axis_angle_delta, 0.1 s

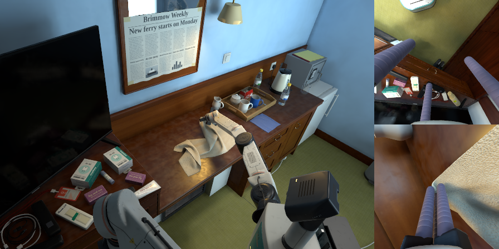R 315 -1144 44, 21 -76 -62, -77 26 -58, 9. L 574 147 481, 0 0 -100, 0 100 0, 116. Camera 453 425 1205, 0 -78 -62, -99 -7 9

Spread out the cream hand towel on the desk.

right position: 0.0 0.1 0.5; gripper: 4.6
